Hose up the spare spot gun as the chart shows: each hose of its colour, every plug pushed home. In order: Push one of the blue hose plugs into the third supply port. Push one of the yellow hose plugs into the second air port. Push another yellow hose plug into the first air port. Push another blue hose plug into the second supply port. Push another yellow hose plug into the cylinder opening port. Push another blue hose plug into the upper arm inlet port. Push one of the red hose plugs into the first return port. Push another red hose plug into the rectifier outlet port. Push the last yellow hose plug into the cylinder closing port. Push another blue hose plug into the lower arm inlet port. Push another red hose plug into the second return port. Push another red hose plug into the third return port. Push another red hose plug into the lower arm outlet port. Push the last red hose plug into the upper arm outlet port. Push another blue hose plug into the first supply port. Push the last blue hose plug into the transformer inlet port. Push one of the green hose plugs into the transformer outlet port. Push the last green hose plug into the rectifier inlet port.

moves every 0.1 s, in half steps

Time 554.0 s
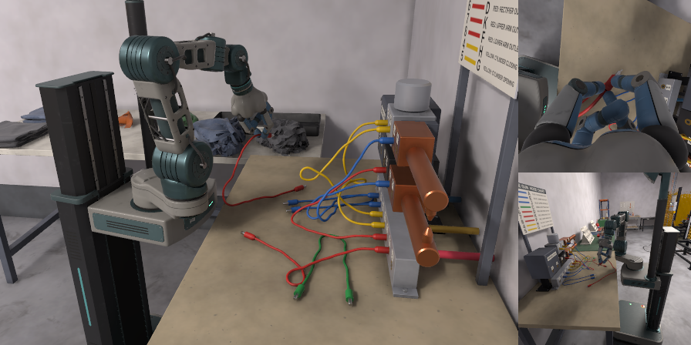C522 R498597569530590532572500431003t500488658i528500659m500509656r523500598e442531490

R464480422499520503500
R470486417498520501500
R479492413498518501500
R489496410498518501500
R495498408498518501500
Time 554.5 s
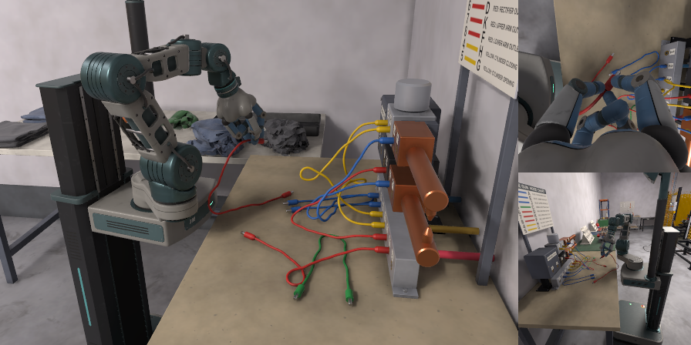C522 R493594548534590527560501420003t500488658i528500659m500509656r523500598e427537474

R495500408498518501500e409526498
R495500408498518501500e389516536
R495500408498518501500e381498582
R495500408499518503500e398486613
R496500407499518503500e435480612
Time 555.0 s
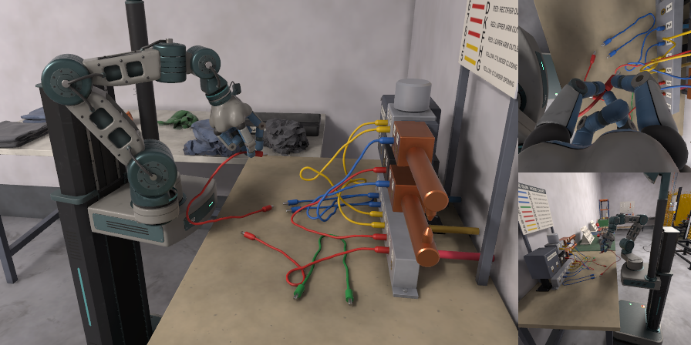C522 R491595523538590520546500411003t500488658i528500659m500509656r523500598e399539487

R497500409500518500500
R497500409500518500500
R499502408500518500500
R508510413501518502500
R519518418500518500500
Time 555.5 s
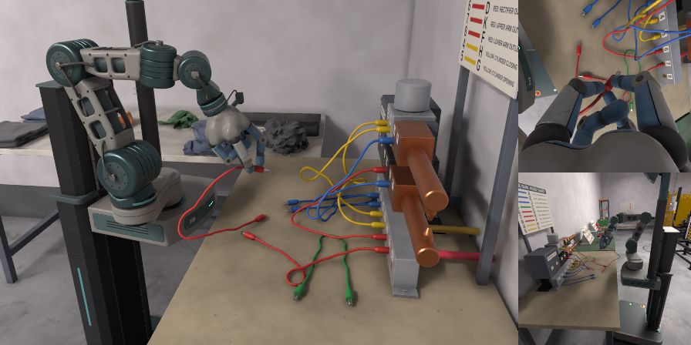C522 R492596497540591513529501404003t500488658i528500659m500509656r523500598e397534506

R533526425500516500500
R545534431498516501500
R551538434498518501500
R551540434497518499500
R552540436497518499500
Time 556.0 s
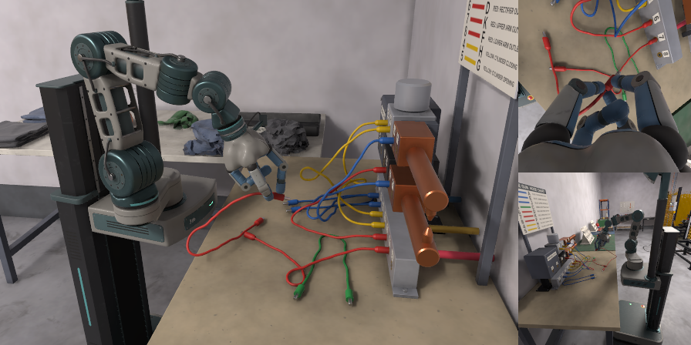C522 R503606478541591507515501401002t500488658i528500659m500509656r523500598e412529502

R554540435497516499500
R556540436497516499500
R555540437498518496500
R558540449498518492500
R565544463499518483500
